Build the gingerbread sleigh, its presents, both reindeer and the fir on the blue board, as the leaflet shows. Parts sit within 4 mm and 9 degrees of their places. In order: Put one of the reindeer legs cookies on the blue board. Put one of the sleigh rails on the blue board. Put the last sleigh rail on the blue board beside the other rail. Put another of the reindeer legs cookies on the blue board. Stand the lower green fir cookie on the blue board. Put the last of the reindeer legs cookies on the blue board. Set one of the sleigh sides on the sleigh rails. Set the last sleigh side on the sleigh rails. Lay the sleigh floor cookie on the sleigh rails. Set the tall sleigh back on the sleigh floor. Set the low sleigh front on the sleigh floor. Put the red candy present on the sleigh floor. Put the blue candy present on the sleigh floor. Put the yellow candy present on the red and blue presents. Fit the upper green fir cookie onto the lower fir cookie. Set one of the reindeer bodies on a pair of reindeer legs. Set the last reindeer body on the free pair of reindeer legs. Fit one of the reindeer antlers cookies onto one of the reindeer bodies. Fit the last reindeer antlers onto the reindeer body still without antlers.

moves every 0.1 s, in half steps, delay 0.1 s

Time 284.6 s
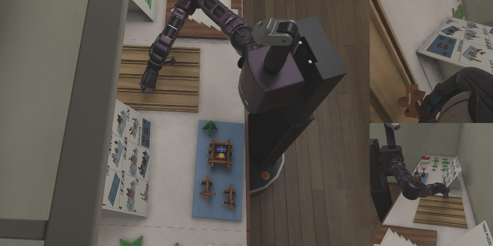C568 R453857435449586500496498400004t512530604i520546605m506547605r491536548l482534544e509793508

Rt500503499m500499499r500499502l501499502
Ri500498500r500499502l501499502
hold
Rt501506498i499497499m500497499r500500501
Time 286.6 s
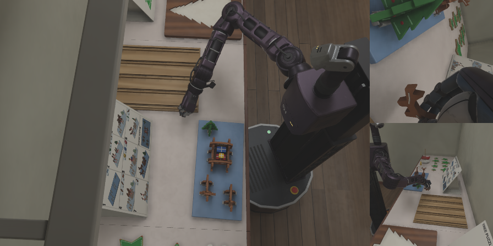C568 R493858408449586500495497400004t512530604i520547605m506547605r492535550l482534545e546795484

Rr500501498
Rt501507498m499497499
Rt501506498r500500499
Rt501504499i500497499m499498499r500499501l500499500
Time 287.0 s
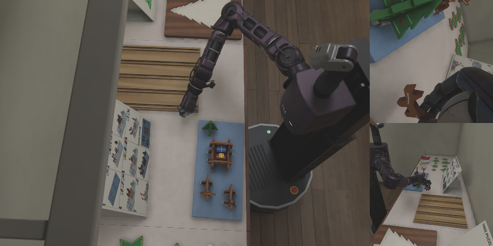C568 R493857408449586500495497400004t512530604i520547606m506547605r492536548l482535544e546795484

Ri500498499r500499502l500499501
Rt500503499l500499502
R504496493m500499500r500500502
R512484471
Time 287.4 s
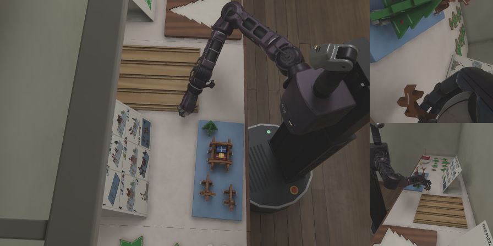C568 R493857408449586500495497400005t512530605i520547605m505547605r492535550l482534545e546795484

R522472442t501506498i499497499m500498499
R532466414t501508498m500496499
R541468398500502500500r500500499l501500499
R545472393498502499500t501508498i499496499r500500498
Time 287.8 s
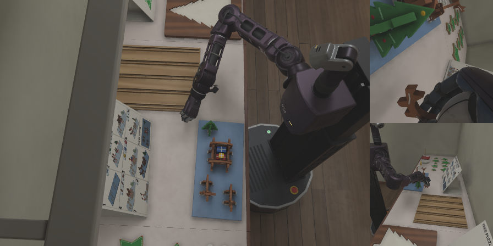C568 R497853398449586500495497400004t512530604i520547605m505548605r492535551l482534546e542797481

R545474393m500496498l500501498
R544472395t501505498i499496499m500497498
R544470395499500502500t501504499i500497499m500498499l500501500e445528407
R544474395t500503499i500498499r500500501l500499501e449524397
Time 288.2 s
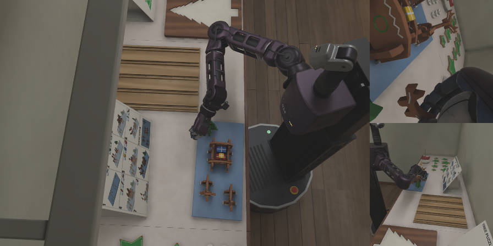C568 R506847377449586500494496400004t512530604i520547606m505547605r492535549l482534544e531805466

R546478392498500499500m500499499r500500502l501499502e457526382
R548482390498502499500t500503499m500499499e465524376
R549482389r500499502l500500502e467504373
R546480389t501505499e467472370
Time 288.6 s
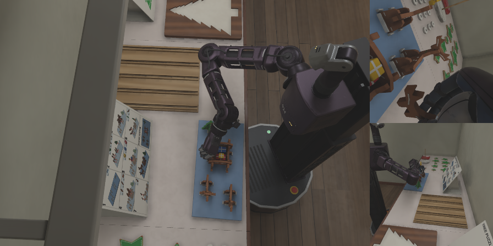C568 R515843355450586499493495400005t512529604i520547605m506548605r492535551l482534546e522810443

R543480389t501507498i499497499m500497499e471446369
R543482389498500499500t501509498i499496499m499496499r500501498l500500498e483434371
R545484391r500500498e497430373
R545484391497500500500t501507498r500500498e511428374
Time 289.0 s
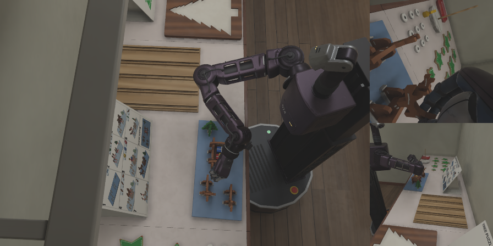C568 R524839332450586499493495400004t512530604i520547605m506548605r492534552l482534547e516801415

R544488395t501505498i499497499m500497498r500501498e523432382
R538496411t501504499m500498499r500501500e529474409
R530504436498500499500t500503499i499498499l501500501e529518440
R516506466m500499499r500500502e519530469
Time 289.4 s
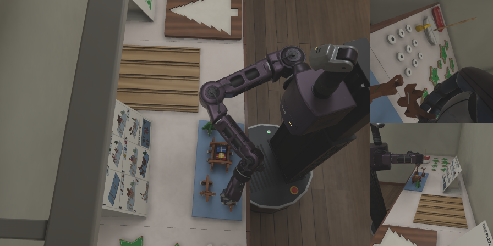C568 R532837311449586499492494400004t512530604i520547606m505547605r492535549l482534545e520790392

Rt500503499r500499502l500500502
Ri500499500m500499500r500499502
Rt501505499i500498500l500500501
Rt501507498i500497499m500497499
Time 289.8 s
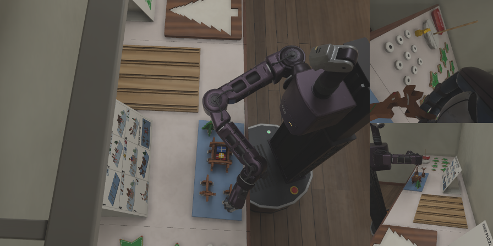C568 R534838306450587499492494401005t512529604i519547605m505548605r492534552l482534547e523793388

Rr500501499l501500499
R502500501t500505499
Rt500504499m500498499l500500499
R502500501t500503499i500498499
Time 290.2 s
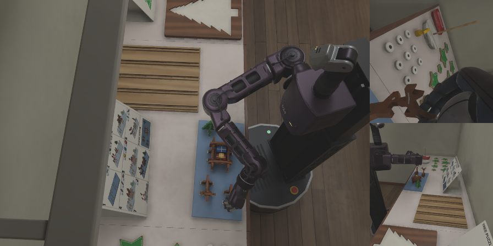C568 R534838307450587498492494401004t512530604i520547605m505548605r492535551l482534546e522793388

Ri500498500r500499501l500500501
hold
Rr500499502
R503500500501502498500t501503499l500500501
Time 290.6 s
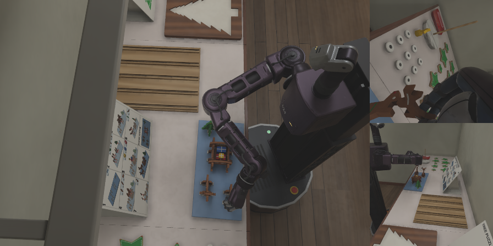C568 R534838307450587498492494401005t512529604i520547606m505547605r492534552l482534547e522794388

R503500500501504498500
R503500500501506498500m500499500
R503500500504506498500t500503500
R503502500504504498500i499499499l500499501
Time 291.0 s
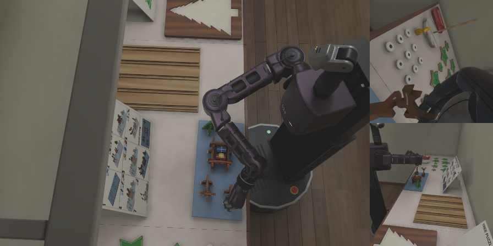C568 R534838307451587500490494401005t513529604i520546606m505547605r492534553l482534548e523794388

R503506497501504498500r500500501
R503512500
R503516500
R502518501t500502499
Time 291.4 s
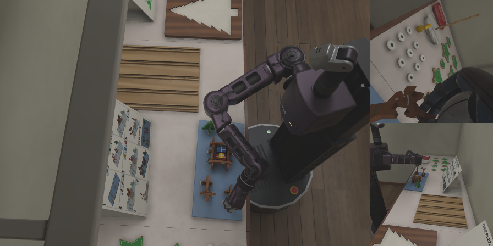C568 R535839307452588503487496401005t512529605i520547605m505548606r492534554l482533549e523794386

R502518501
R502518501
R503518500
R501514498
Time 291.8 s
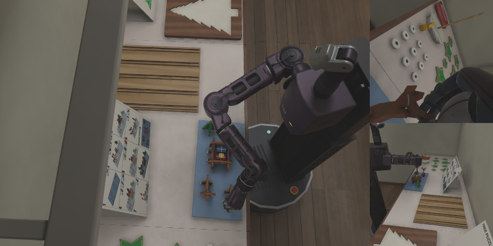C568 R535843307452588503487496401006t512529605i520547605m505548606r492534554l482533549e524797387

hold
hold
hold
Rt500501500i500499500m500499500
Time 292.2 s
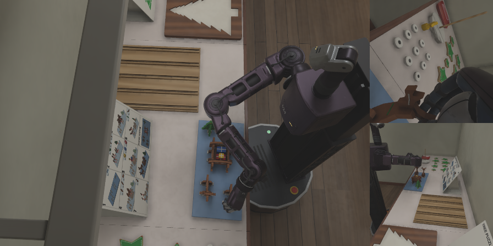C568 R534845307452588503487496401006t512529605i520547605m505548606r492534554l482533549e524798387

Rt500499500i500501500m500501500
Rt500497500i500503500m500503500
Rt500496500i500505500m500505500
Rt500489500i500512500m500512500
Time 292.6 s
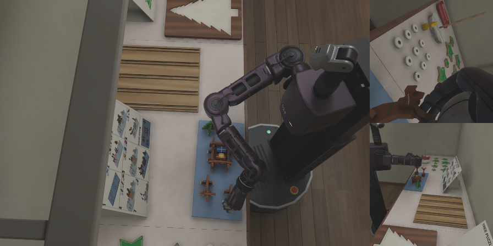C568 R534845307452588503487496401008t512528605i520548605m505549606r492534554l482533549e524798387

Rt500485500i500518500m500517500r500500501l500500501
hold
hold
hold
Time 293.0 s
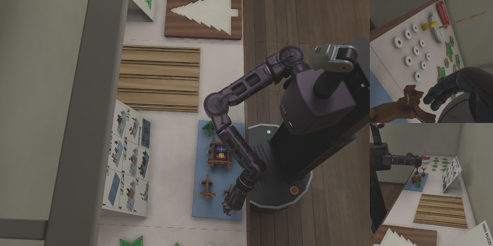C568 R534845307452588503487496401037t512514605i520564606m505564606r492534555l482533549e524798387

Rt501499500
hold
hold
R504488501
R510468501
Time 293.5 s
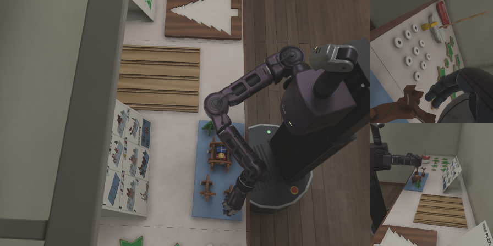C568 R535845307452588503487496401043t513511605i520567605m505567606r492534555l482533550e524798387

R529450507e499464489
R559438514e501424477
R581438523
R593448528e531360453
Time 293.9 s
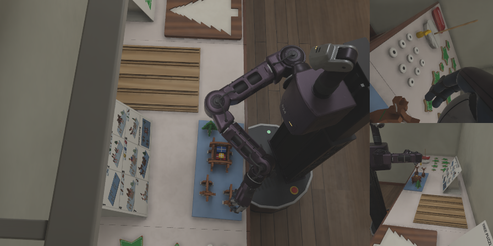C568 R542834309452588502487495401043t513511605i520567605m505567606r492534555l482533550e524790385

R594456529e549358450
R597460532e563372452
R587472528e562406459
R564492521e552442468
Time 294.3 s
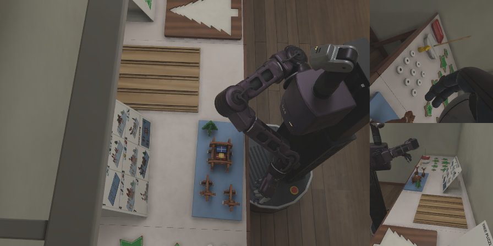C568 R561825315452587502487495401043t513511605i520567605m505567606r492534555l482533550e532763375

R539502513e534470479
hold
hold
R500500500
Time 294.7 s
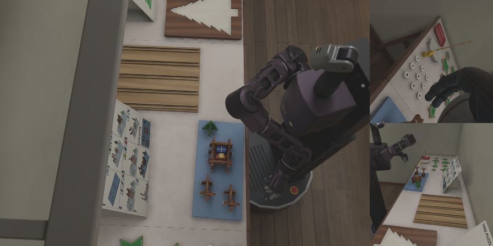C568 R568825317452588503487496401043t513511605i520567605m505567606r492534555l482533550e540755370

hold
hold
hold
hold
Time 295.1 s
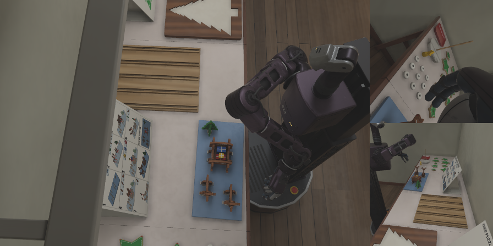C568 R568825317452588503487496401043t513511605i520567605m505567606r492534555l482533550e540755371

hold
hold
hold
hold
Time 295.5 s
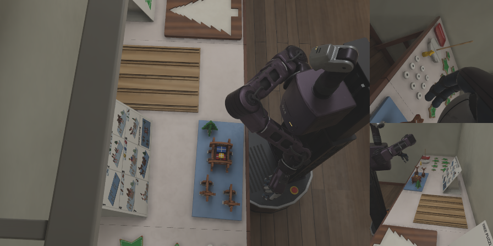C568 R568825317452588503487496401043t513511605i520567605m505567606r492534555l482533550e540755370

done
